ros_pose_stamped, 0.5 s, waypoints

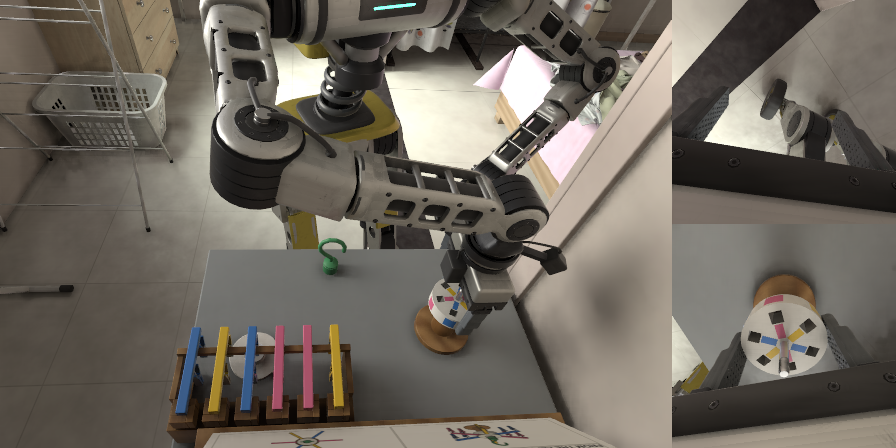R 459 -35 891, 0 0 -100, 93 -38 0, 77. L 219 251 642, 0 0 -100, 26 -97 0, 110. Base. Camera 642 -372 1405, -57 34 -74, 43 90 7
right_pose: {position: {x: 0.4588, y: -0.0351, z: 0.8913}, orientation: {x: -0.830, y: -0.558, z: 0.000, w: 0.003}}
right_gripper: {position: 0.0768}
left_pose: {position: {x: 0.2186, y: 0.2505, z: 0.6421}, orientation: {x: 0.991, y: 0.130, z: 0.001, w: 0.000}}
left_gripper: {position: 0.1100}
base: {forward: 0.0000, left: 0.0000, turn_left: 0.000}

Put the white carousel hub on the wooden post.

right_pose: {position: {x: 0.4588, y: -0.0351, z: 0.8793}, orientation: {x: -0.830, y: -0.558, z: 0.000, w: 0.003}}
right_gripper: {position: 0.0669}
left_pose: {position: {x: 0.2188, y: 0.2505, z: 0.6418}, orientation: {x: 0.991, y: 0.130, z: 0.000, w: 0.000}}
base: {forward: 0.0000, left: -0.0001, turn_left: 0.000}
